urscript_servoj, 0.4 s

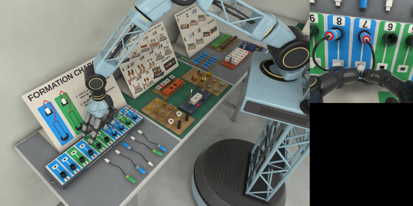R joints -20 58 13 83 -14 41 -37, 734 381 58, -1 3 -100, 26 97 3, 5, tips 0 -16 158, 30 110 169, 0 12 160, -30 100 174. Torso joints 580. Base. Camera 245 956 915, 27 -66 -70, -92 -38 1
servoj([-0.3517, 1.0059, 0.2355, 1.4458, -0.2502, 0.7127, -0.6390])
rq_move(247)
set_thumb([0.000, -0.016, 0.158])
set_index([0.030, 0.110, 0.169])
set_middle([0.000, 0.012, 0.160])
set_ring([-0.030, 0.100, 0.174])
set_torso([0.580])
set_base([0.000, 0.000, 0.0000])

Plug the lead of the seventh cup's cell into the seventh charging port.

servoj([-0.3541, 1.0138, 0.2311, 1.4519, -0.2541, 0.6905, -0.6356])
rq_move(255)
set_thumb([0.000, -0.008, 0.154])
set_index([0.030, 0.108, 0.170])
set_middle([0.000, 0.000, 0.154])
set_ring([-0.030, 0.095, 0.175])
set_base([0.000, 0.000, 0.0001])
